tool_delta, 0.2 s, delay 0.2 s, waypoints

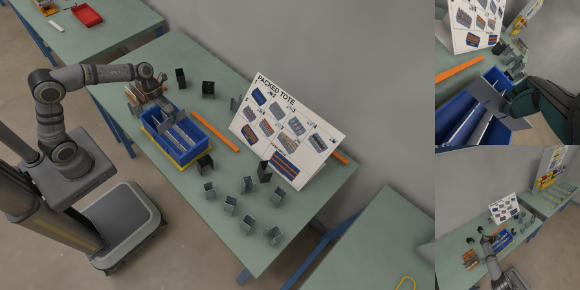R -186 881 670, 4 100 -4, 66 -6 -75, 0, tips 12 34 104, 17 44 105, 4 45 105. Base. Camera 1031, 0 85 52, 100 0 0

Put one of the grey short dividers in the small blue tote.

R501500508t501514494i500490495m500495498 B501500500
